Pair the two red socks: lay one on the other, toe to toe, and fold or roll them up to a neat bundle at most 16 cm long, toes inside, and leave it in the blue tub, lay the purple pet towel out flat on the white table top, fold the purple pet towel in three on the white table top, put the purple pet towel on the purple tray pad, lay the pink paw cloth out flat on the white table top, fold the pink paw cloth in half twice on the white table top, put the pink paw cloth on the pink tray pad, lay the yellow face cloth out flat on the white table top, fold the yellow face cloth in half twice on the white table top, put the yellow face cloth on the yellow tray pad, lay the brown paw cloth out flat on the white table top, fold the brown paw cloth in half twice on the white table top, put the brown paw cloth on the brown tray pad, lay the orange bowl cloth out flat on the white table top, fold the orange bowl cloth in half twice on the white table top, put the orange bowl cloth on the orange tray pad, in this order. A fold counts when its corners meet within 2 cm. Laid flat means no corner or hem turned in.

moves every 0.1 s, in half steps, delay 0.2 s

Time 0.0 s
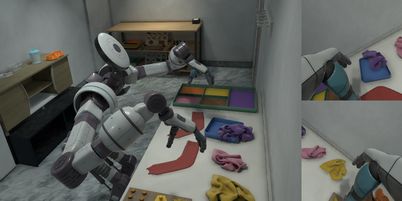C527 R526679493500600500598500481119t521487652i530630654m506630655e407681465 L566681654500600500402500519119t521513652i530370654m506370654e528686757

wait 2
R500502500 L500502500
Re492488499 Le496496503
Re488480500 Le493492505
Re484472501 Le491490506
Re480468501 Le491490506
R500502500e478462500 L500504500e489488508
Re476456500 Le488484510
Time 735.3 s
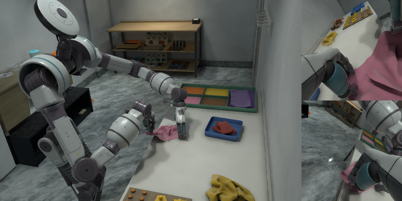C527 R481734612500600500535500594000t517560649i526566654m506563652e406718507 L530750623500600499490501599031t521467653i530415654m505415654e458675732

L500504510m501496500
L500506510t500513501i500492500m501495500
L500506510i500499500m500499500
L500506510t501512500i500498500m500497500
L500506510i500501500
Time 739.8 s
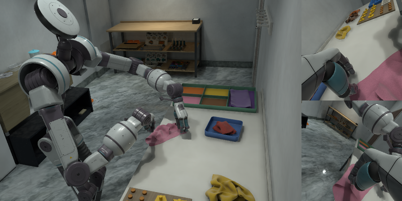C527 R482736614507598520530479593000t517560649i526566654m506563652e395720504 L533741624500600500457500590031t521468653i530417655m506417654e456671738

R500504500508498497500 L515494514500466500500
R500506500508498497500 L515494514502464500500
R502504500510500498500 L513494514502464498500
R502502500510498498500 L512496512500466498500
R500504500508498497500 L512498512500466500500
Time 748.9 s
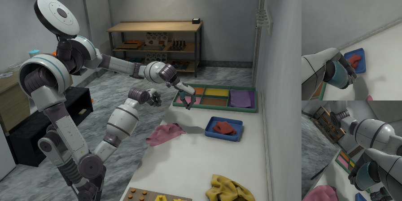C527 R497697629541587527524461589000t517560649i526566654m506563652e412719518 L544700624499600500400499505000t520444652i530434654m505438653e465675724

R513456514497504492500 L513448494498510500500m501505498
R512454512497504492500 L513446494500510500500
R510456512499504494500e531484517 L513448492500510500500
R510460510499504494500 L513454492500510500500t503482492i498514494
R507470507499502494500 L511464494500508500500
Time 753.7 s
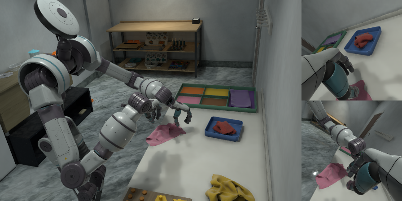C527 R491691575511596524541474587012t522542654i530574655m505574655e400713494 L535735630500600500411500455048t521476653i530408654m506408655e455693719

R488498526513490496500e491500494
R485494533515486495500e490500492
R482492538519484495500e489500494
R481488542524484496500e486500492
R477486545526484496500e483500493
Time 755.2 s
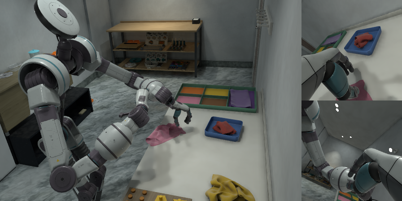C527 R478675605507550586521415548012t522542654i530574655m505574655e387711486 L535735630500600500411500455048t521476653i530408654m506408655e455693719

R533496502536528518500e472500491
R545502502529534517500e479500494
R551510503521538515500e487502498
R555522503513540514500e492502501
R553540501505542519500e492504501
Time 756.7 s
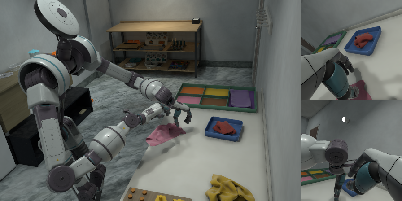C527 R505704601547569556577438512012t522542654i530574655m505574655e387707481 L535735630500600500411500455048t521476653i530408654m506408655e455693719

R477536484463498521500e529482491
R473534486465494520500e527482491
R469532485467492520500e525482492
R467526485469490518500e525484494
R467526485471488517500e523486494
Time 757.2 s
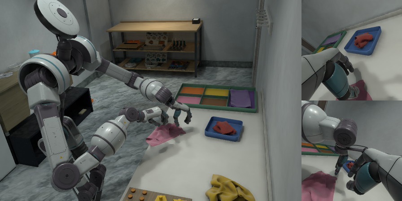C527 R498714596531590531586459532012t522542654i530574655m505574655e394703479 L535735630500600500411500455048t521476653i530408654m506408655e455693719

R467520487474488517500
R471512487478490514500e517486495
R474510488482492513500
R476508492486492511500e512494498
R483502493489492508500
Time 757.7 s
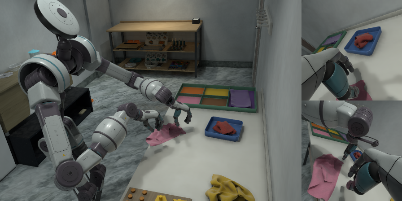C527 R489720592517598512586479546012t522542654i530574655m505574655e398700478 L535735630500600500411500455048t521476653i530408654m506408655e455693719

R487502494493494507500
R493500497497498505500
R496500499
hold
hold
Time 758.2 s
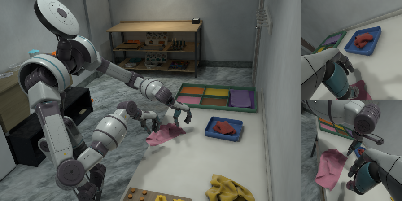C527 R486720590512599507585486551012t522542654i530574655m505574655e400698477 L535735630500600500411500455048t521476653i530408654m506408655e455693719

hold
R501508508500498500500 L496500499
R503518516498496500500 L491502497
R502530524498494500500 L487506496500498500500
R503538528500492500500t500499500i500501500m500501500 L485510495
R501544528500490502500 L485514495498498502500
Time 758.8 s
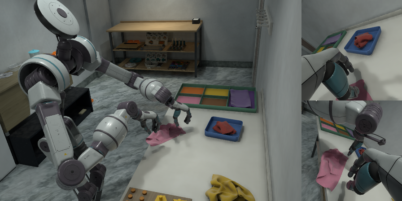C527 R486723592512599507584486552012t522542654i530574655m505574655e401700479 L534735630500600500411500455048t521476653i530408654m506408655e455694719

R503546526500490502500 L485518495
R502548524500490500500 L487522494500498500500
R501552520500488500500 L489526496500496500500
R500552514500488500500 L491528497e495506497
R500552510500490500500 L496530499
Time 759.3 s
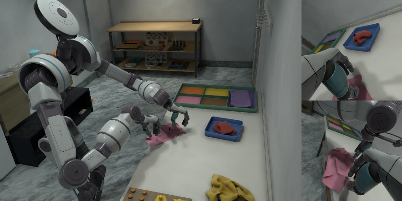C527 R487735600510599508579487560014t522541654i530575655m505575655e401704483 L530740628500600500412499453048t521476653i530408654m506408655e452697717

R499550506500494500500 L498532500
R500544502 L498534500
R500536500 L500530500500498500500
R498528500 L500526500
R500516500 L500514498500500500500
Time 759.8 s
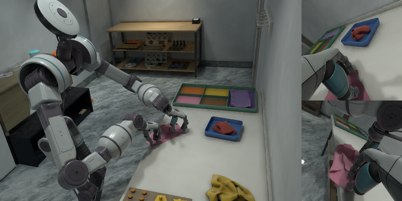C527 R487747601509599508575488565014t522541654i530575655m505575655e399706485 L529748628499600500412499452048t521476653i530408654m506408655e450699717

hold
Rt500499500
L500506500
Rt500497500i500501500m500501500 Li499500500
R505506503498498502500t500494500i500504500m500504500
R509506505t500496501i500501500m500501500 Li499500501
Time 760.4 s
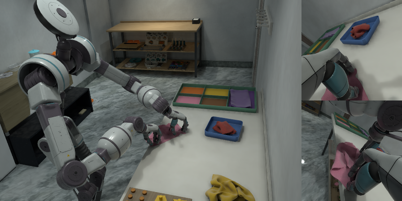C527 R487749601509599508575488565013t521542653i530575655m505575655e398706485 L529750628500600500412500452048t521476653i530408654m506408654e450699717

R511506506498500502500t501492501i500504500m500504500
R509506505496502503500i500502500m500502500
R509506506497500505500t500492500i500505500m500505500
R511506506t501495500i500501500m500501500 Li501500500
R511506506498500502500t501493500i500504500m500504500
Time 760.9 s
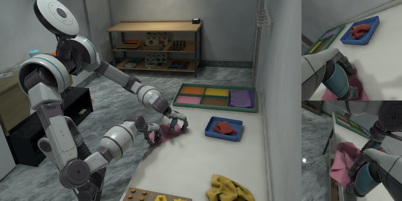C527 R488749603507600505575492565023t521535653i530579655m505579655e403706487 L529750628500600500412500452048t521476653i529408655m506408654e450699717

R509506506t501496500i500502500m500502500
R509506506498502500500t500494500i500505500m500505500
R509506507t501498500i500503500m500503500
R509506505500500500500t501496500i500505500m500505500
R507506503t501494500i500507500m501507500 Li500499500
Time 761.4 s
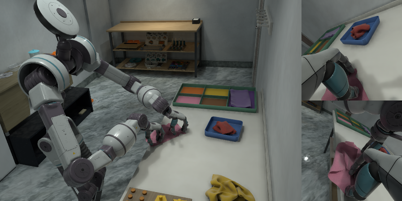C527 R490749604504600503576495565038t521526653i530584655m505584655e406707490 L529750628500600500412500452048t521476653i530408655m506408654e450699717

Rt501491500i500510500m501510500
Rt500497500i500502500m500502500
R498506498t500497500i500502500m500502500
R495506495500500500500t500501501i500498500m500498500
R495506495498500502500t500504500i500497499m500498499
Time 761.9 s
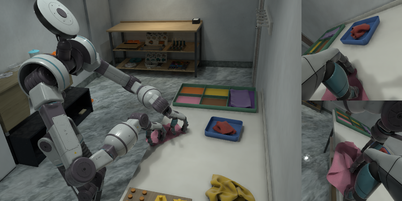C527 R491750605504600503575495566052t522521653i530592655m506593655e407706490 L529750628500600500412500452048t521476653i530408655m506408654e450699717

R497506494t501513499i499491499m500495499
R500506498497500505500t501520496i499486497m500492498 Lt500500501i500499500
R500506500493500507500
R502504502t501510498i500494499m500495499 Li500499500
Rt500499501i500500501 Lt501501500
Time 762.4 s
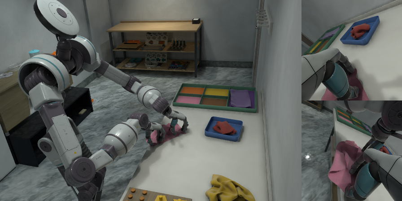C527 R490750604501600501575499566027t522537651i529581653m506586653e408706491 L529750628500600500412500452048t521476653i530408655m506408654e450699717

R500502498t499494503i500502502m500498501
Rt499493502
Rm500498501
Rt500498501m500498501
Rt500498501
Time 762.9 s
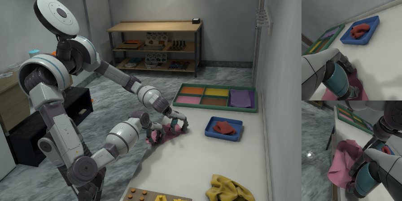C527 R490750604500600500575500566024t522537652i529579654m506583654e409706491 L529750628499600500412499452049t522477653i530407654m506408654e450699717

Ri501502501
hold
Ri500501500 Lt500498500i500501501m500502500
Rt500498500i500503500m500501500 Lt500495499i500502500
Rt500495500i500506500m500504500 Lt501487498i500507499m500504499
Rt500493500i500508500m500506500 Lt501481496i500512497m500506498
Ri500508501m500506501 Lt501486498i500509499m500505499
Rt500495501i500507501m500506501 Lt499509501i500496501m500498501
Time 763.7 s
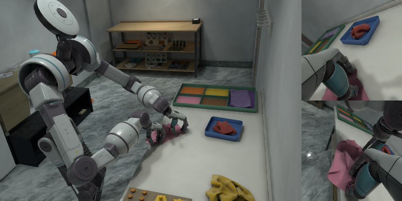C527 R490750604500600500575500566034t521530653i530584654m506585654e409706491 L529750628500600500412500452032t522465652i530414653m506412653e450699717

Rt500500501i500503501m500503501 Lt499512503i500493503m500498502
Ri500502501 Li500492502m500498501
Rt501506499i500499500m500499500 Li500494502
Rt501510498i500495499m500497499 Li500494501
Rt501513497i500492498m500495499 Lt500498500i501497501m500502500
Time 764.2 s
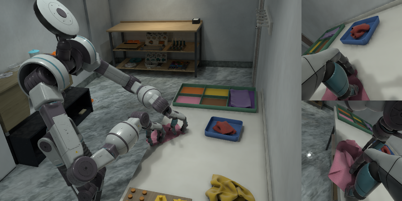C527 R490750604500600500575500566040t521528654i530588655m506588654e409706491 L529750628500600500412500452039t521472653i530413655m506412654e450699717

Rt501517496i500488498m500493499
Rt502520494i500487496m500492498 Lt500497500i500502500
Rt502519494i500487496m500492498
Rt501512497i500491498m500494499 Lt500490498i500508498m500503499
Rt500504500i500496500 Lt502479494i500515496m500507498
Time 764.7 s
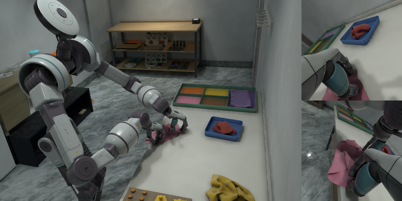C527 R490750604500600499575501566003t524553647i530572651m506579652e409706491 L529750628500600500412500452036t522469653i530414655m506414654e450699717

Rt499501500i500497500 Lt503469490i500521494m500510497
Rt499498501i500498500m500498500 Lt502475492i500515496
Rt499495502i500500501m500499501 Lt501490497i500507498m500505499
Rt499494503i500501501 Lt500496500i500504500
Rt499493502i500503501m500500501 Lt500500501i499502500m500501501
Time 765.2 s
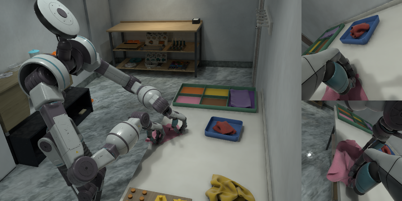C527 R490750604500600499575501566003t523551649i530572652m506577653e409706491 L529750628499600500412499452001t523447648i530429651m506424651e450699717

Rt499492502i500504501m500501501 L500502500t500501501
Rt499492502i500504502m500501501 Lt500503501i500501500m500500501
Rt500496502m500500501 Lt500502501i500502500m500501501
Rt500501500i500502500 Lt500500501
Rt501511497i500496498m500497499
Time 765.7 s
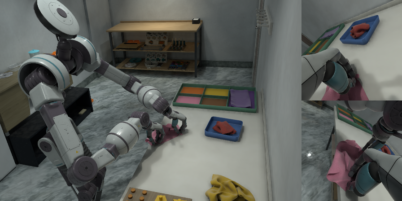C527 R490750604500600499575501566015t521541653i530575654m506577654e409706491 L529750628499600500412499452002t522450650i530430652m506425653e450699717

Rt502517495i500491497m500494498
Rt502518494i500489497m500494498 Lt500498500i500503500m500502500
Rt502519492i500488496m500493497 Lt501495499i500504500
Rt502519492i499487495m500493497 Lt501491497i500507498m500504499
Rt502520491 Lt502484494i500511496m500506498
Rt502521491i499486495m501492497 Lt503481492i500513495m500506498
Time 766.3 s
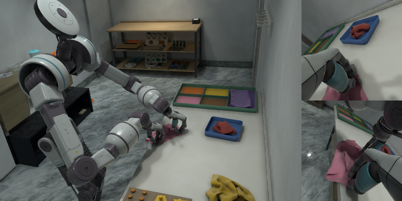C527 R490750604500600499575501566001t523551650i530570652m506574653e409706491 L529750628499600500412499452000t522449651i530431653m506427653e450699717

Lt503479491i499515494m500506498
Lt503478491i499515494
Ri500485494m500491497 Li499515494m500506498
Rt503522491 Li500516494
Lt504477490i500517493m501507497
hold
Ri500484494
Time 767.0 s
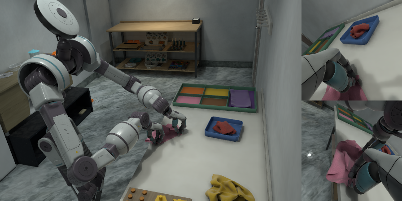C527 R490750604500600500575501566000t522551650i529571653m506573653e409706491 L529750628499600500412499452000t521448651i530433653m505432653e450699717

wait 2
Rt503523490 Lm500507497
Rm501491496 L500502502
R502498500 L500498502
R502492502 L502494502t505477490
R502486502 L502486500
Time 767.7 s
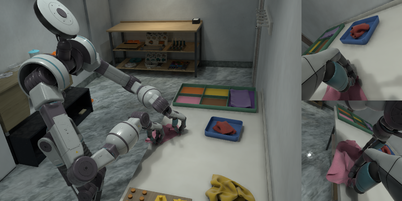C527 R490750604500600499575501566000t522551651i529571653m506573653e409706491 L529750628499600500412499452000t520447650i531437652m506432652e450699717

R502480502 L500480498m501507497
R504478501 L496478499i498512495
R504478501i500483493 L496478499e509490503
R502478502 L498480500
R502480502 L500482500i499513494m500508497
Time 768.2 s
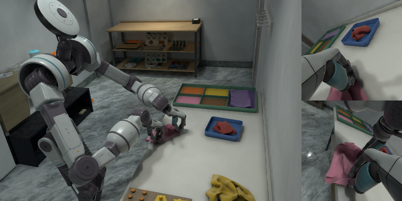C527 R491745604500600499575501566000t522551651i529571653m506572653e411705491 L528745627499600500412499452000t520444650i530437652m506432653e451698717

R503486504 L500488500
R500492502 L500492500
L500496500
Lt505479490i499513494
R500500500
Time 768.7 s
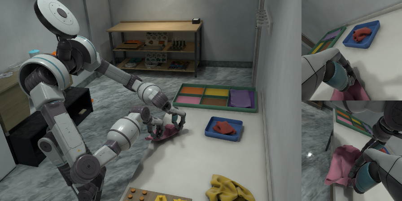C527 R491742605500600499575501566000t522551651i529571653m506572653e412704491 L528742627499600500412499452000t520444650i530438652m505432653e452697717

hold
hold
hold
hold
Lm501508496
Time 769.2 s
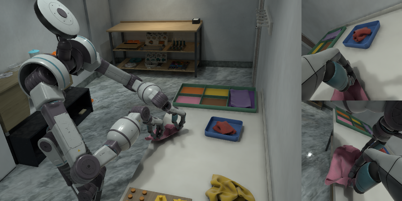C527 R491742605500600499575501566000t522551651i529571653m506572653e412704491 L528742627499600500412499452000t520444650i530438652m505432653e452697717

hold
hold
hold
hold
hold
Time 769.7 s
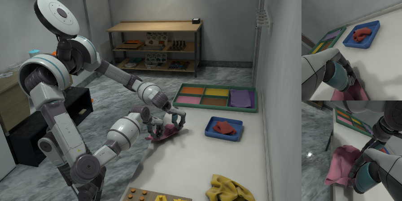C527 R491742605500600499575501566000t522551651i529571653m506572653e412704491 L528742627499600500412499452000t520444650i530438652m505432653e452697717

hold
hold
hold
hold
hold
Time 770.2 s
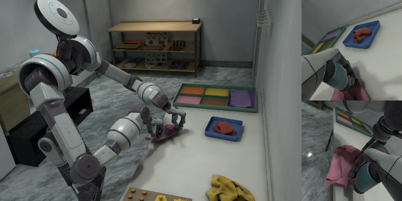C527 R491742605500600499575501566000t522551651i529571653m506572653e412704491 L528742627499600500412499452000t520444650i530438652m505432653e452697717

hold
hold
hold
hold
hold
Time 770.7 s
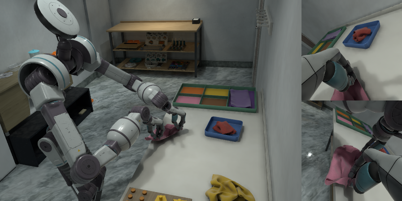C527 R491742605500600499575501566000t522551651i529571653m506572653e412704491 L528742627499600500412499452000t520444650i530438652m505432653e452697717

Lt505479491
hold
hold
Li499514494
hold
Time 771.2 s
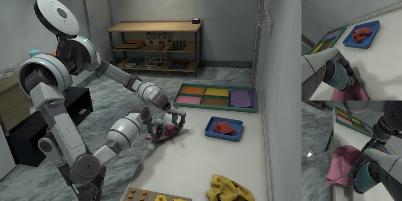C527 R491742605500600499575501566000t522551651i529571653m506572653e412704491 L528742627499600500412499452000t520443650i530438652m505432653e452697717

Lt505479490m501509496
hold
hold
hold
hold
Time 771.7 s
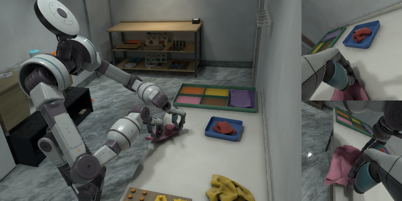C527 R491742605500600499575501566000t522551651i529571653m506572653e412704491 L528742627499600500412499452000t520443650i530438652m505432653e452697717

Lt505478490
hold
hold
hold
hold
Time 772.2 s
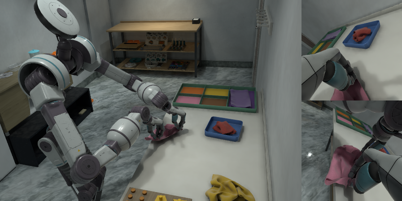C527 R491742605500600499575501566000t522551651i529571653m506572653e412704491 L528742627499600500412499452000t520443650i530438653m505432654e452697717

hold
hold
hold
hold
R502492502502502498500 L502492500500502500500
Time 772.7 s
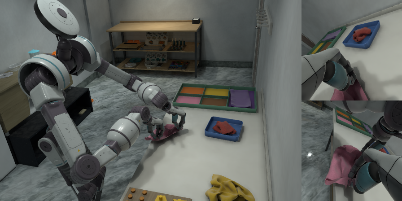C527 R491742605500600499575501566000t522551651i529571653m506572653e412704491 L528742627499600500412499452000t520443650i530438653m505432654e452697717

R505482503504504497500 L506482497500504500500
R509470505505504495500 L511470496500506500500
R511464504507506493500e504496497 L513464496500508500500
R511458506506508491500 L515458495500510500500
R512456508506508489500 L517456493500510500500
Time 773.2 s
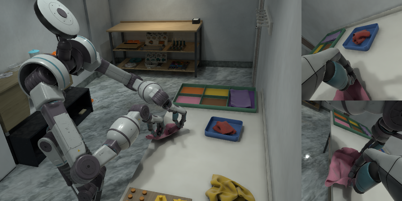C527 R493736606503600503577496563000t522551651i529571653m506572653e412704491 L530736627499600500410499456000t520443650i530438653m505432654e454695717

R514454510508508488500 L519454493500510500500e521474502
R514456510508508490500 L521454492500512500500
R516456511506510491500 L523452494500514498500
R516458511505514491500 L523458492500514500500i498515493m502510496
R518456511504514489500 L527456493500514500500
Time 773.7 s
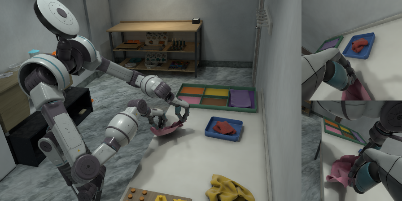C527 R497724608512599509581485556000t522551651i529571653m506572653e413704493 L535724625500600500406500465000t520443650i530438653m505432654e459689718

R518456511504514489500 L529456493500514500500
R519458513504516489500 L527456491500516500500
R519458513505516491500 L525458490498516500500t507477490i503516493
R517458513505514491500 L527456489498514500500e520474500
R517456513504514489500e519506525 L525456492500514500500
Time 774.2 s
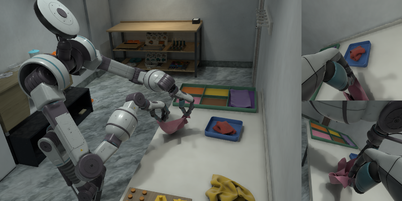C527 R502713612522597511587475544000t522551651i529571653m506572653e415708499 L542713623500600500402500479000t518444650i527437653m506432655e464684717

R515456514504516489500 L523454494500514500500m501511494
R513456514504516489500 L519454495500516498500i499515493
R509456515503516491500 L513454494500516498500
R505456517503516491500 L509456492500516500500
R505456517501516492500 L509456492498516500500
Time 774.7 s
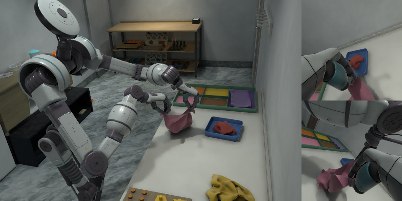C527 R506701615532594511589466530000t522552651i529571653m506572653e420710508 L548701621500600501400500492000t519443651i531439653m506431655e469677717

R505456517501516492500 L509456492498516500500
R505454517501518492500e530498545 L509452492500518500500
R503454518501518492500 L507452491500518500500
R503454518501518492500 L506452491498516500500e513472504
R503454520501516492500 L505454491498516500500
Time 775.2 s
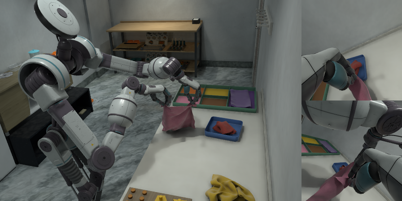C527 R508689619540591507590459516000t522552650i529571653m507572653e426711519 L550689618500600501400500508000t519443650i531439653m506431655e472672717

R505454517499516492500 L503454493500516500500
R505460515499514494500 L501458494500514500500
R502468512499512496500 L501466494500512500500
R502476510499510496500e521490525 L501476496500508500500
R501486506 L502486498
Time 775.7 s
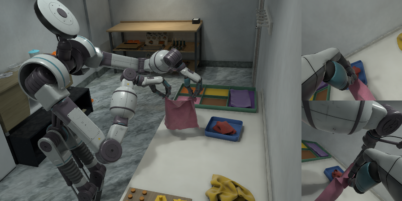C527 R509678623546589502589454504000t521552650i529571653m507572653e434709531 L551678616500600500402500521000t519443650i531439653m506431655e475666717

L500496500498502500500
R500500500500500500500 L500500500
hold
hold
hold
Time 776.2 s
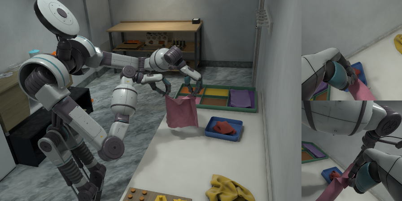C527 R509676624547588501588453502000t521552650i529571653m507572653e435708533 L551676616500600500403500523000t519443651i531440652m506431655e475665717

Lt506477489
hold
hold
hold
hold
